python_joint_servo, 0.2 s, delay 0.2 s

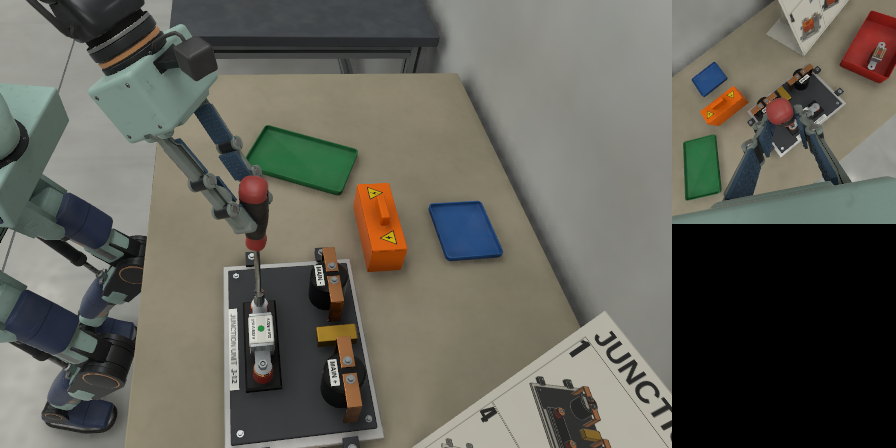R joints 17 0 -15 111 10 37 -21, 495 -247 247, 52 -19 -83, -30 -95 3, 32. Torso joints 296. Camera 555 -620 674, 7 63 -77, 100 0 9
arm.servo_j([0.288, -0.003, -0.259, 1.931, 0.182, 0.641, -0.366])
arm.gripper.move(0.032)
torso.move(0.296)

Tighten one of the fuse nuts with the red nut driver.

arm.servo_j([0.298, 0.015, -0.269, 1.911, 0.220, 0.661, -0.402])
arm.gripper.move(0.000)
